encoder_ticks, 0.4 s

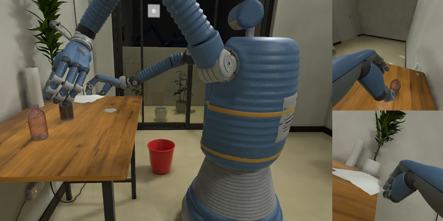R joints 93 -18 38 39 -59 20 25, 908 361 744, 39 60 -70, 57 44 69, 2, tips 27 58 198, 37 83 200, 7 90 199, -22 87 194. L joints 165 30 -17 108 -70 -85 -172, 403 791 919, 14 55 -82, 97 -25 0, 90, tips 27 -17 198, 37 -132 200, 7 -133 200, -22 -134 194. Torso joints 16. Camera -422 1088 1100, 63 -71 -30, -74 -67 2
3111,1846,2483,2492,1377,2279,2327,2,27,58,198,37,83,200,7,90,199,-22,87,194,3931,2392,1859,3275,1250,1084,91,90,27,-17,198,37,-132,200,7,-133,200,-22,-134,194,16

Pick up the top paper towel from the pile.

3210,1882,2485,2634,1474,2292,2248,0,26,65,198,37,80,200,7,82,200,-22,81,194,3931,2392,1858,3275,1250,1084,91,90,27,-17,198,37,-133,200,7,-133,200,-22,-133,194,16
